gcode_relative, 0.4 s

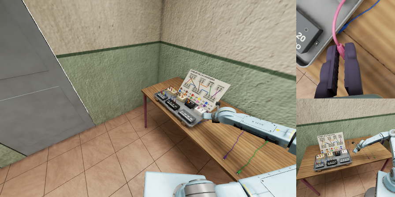R 532 -245 151, 60 -6 -80, -5 -100 3, 9. Base. Camera 24 190 740, 76 5 -65, 6 -100 0

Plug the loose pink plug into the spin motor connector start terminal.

G91 G1 X20.9 Y37.4 Z5.8 A-0.4 B-13.6 C-6.8 S0.0
